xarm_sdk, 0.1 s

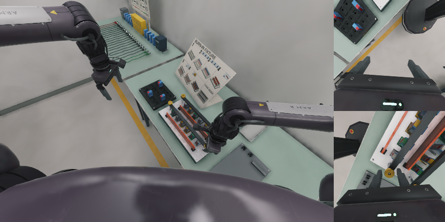R 311 -182 111, 0 0 -100, 97 -24 0, 42. L 508 284 273, 0 -1 -100, -99 16 0, 110. Base. Camera 126 5 693, 54 4 -84, 7 -100 0
right.set_servo_cartesian([310.8, -182.1, 111.1, -179.9, -0.1, 76.0])
right.set_gripper_position(322)
left.set_servo_cartesian([508.1, 283.6, 273.0, 179.8, -0.4, -99.2])
left.set_gripper_position(848)
base.move(0.0, 0.0, 0.0)

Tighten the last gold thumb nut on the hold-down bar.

right.set_servo_cartesian([310.6, -182.2, 110.9, -180.0, -0.2, 75.9])
right.set_gripper_position(261)
left.set_servo_cartesian([508.0, 283.6, 273.1, 179.8, -0.4, -99.2])
base.move(-0.1, -0.1, 0.0)
